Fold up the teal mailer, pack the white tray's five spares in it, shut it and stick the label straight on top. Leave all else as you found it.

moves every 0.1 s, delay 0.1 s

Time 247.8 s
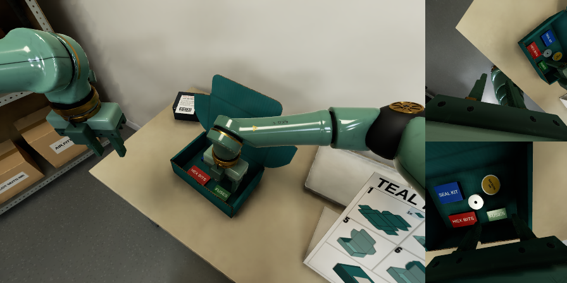C550 R507632323502600498580497440066e575557306 L441590317499600503600501499040e379531282 E500550

R518462494499509502500
R526470491498513503500e534490491
R531477490498516504500
R533482488498517504500
R534483488498517504500
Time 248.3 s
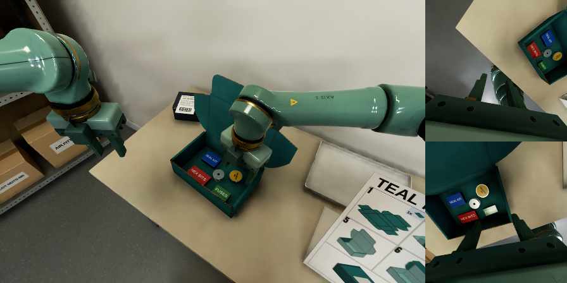C550 R517614320497600497568500427066e591549303 L441590317499600503600501499040e379531282 E500550

R534482487497517504500
R534482487497517504500
R534481488498517504500
R533481489498517504500
R531483490497516504500
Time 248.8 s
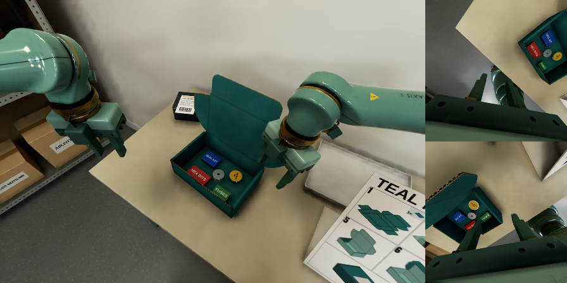C550 R536604313487599496542502409066e612546290 L441590317499600503600501499040e379531282 E500550

R528486491498514504500
R522489493498511503500
R515492495499507501500
R507495497499504500500
hold
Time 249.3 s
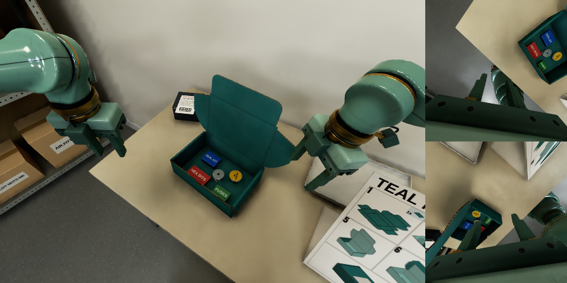C550 R550596309480598497519501402066e625544275 L441590317499600503600501499040e379531282 E500550

R500500500500500500500
hold
hold
B500504495
B501512485
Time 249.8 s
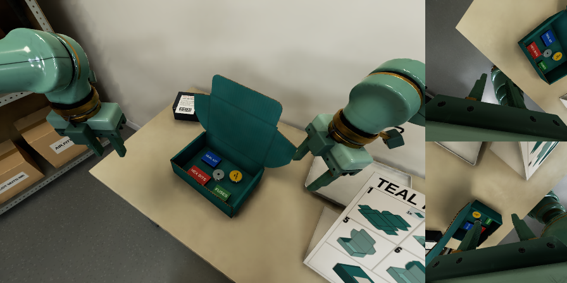C550 R550596309480598497518501402066e625544274 L441590317499600503600501499040e379531282 E500550

B501521474
B501529464
B502537455
B504543447
B504548440
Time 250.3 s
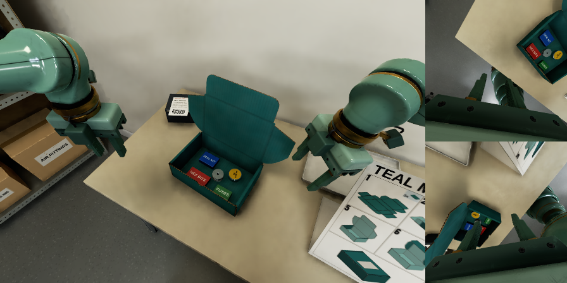C550 R550596309480598497518501402066e624544272 L441590317499600503600501499040e378531285 E500550

B505553435
B505556431
B505557429
B505557430
B505556431
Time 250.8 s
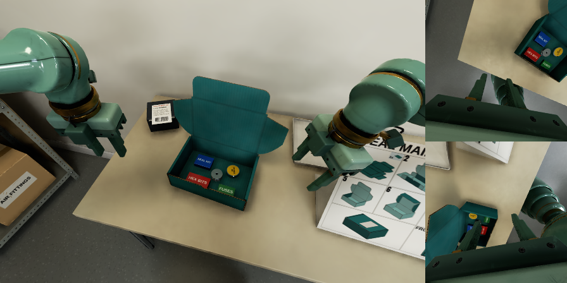C550 R550596309480598497518501402066e626544275 L441590317499600503600501499040e380531282 E500550

B505554433
B504550439
B504545445
B503538453
B502531462
